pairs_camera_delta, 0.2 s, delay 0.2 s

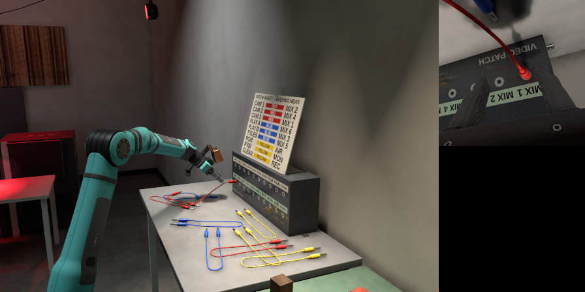R 1 159 1732, 72 63 30, -22 -20 95, 57. Camera 604, -1 -98 -20

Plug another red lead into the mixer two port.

position x=-112 y=+30 z=-56 rotation rx=-0.3 ry=+25.7 rz=+5.1 grip=+5
